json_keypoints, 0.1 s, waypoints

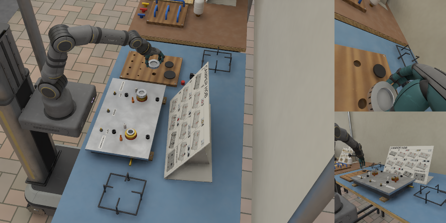R 458 272 79, 0 0 -100, 77 63 0, 51, tips 13 5 104, 20 69 105, 5 70 105. Base. Camera 713 -1008 1229, -9 65 -76, 98 17 3
{"arm": {"points": [457.8, 272.4, 199.2, 430.7, 249.3, 79.2, 486.0, 294.5, 79.2], "thumb": [12.8, 5.3, 104.5], "index": [20.1, 68.9, 105.1], "middle": [5.3, 69.8, 105.2]}, "base": [0.0, 0.0, 0.000]}

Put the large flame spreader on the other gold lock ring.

{"arm": {"points": [455.0, 208.5, 242.6, 430.4, 193.8, 122.7, 478.9, 223.6, 122.6], "thumb": [13.7, 18.6, 103.7], "index": [19.4, 62.7, 104.6], "middle": [5.4, 63.6, 104.2]}, "base": [-0.1, -0.6, 0.001]}
